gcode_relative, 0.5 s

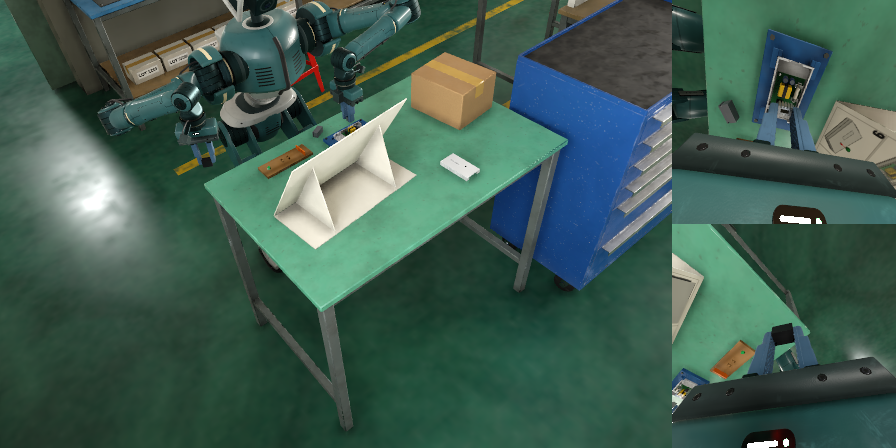R 312 -390 973, 0 0 -100, -50 -87 0, 27. L 341 104 889, 0 0 -100, 100 6 0, 18. Base. Camera 1579 -762 1943, -59 37 -72, 60 79 -9

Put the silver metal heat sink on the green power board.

T1 G91 G1 X0.0 Y0.0 Z0.0 A0.0 B0.0 C0.0 S0.2
T2 G91 G1 X-5.0 Y-13.3 Z-27.4 A0.1 B-0.1 C-1.9 S0.3
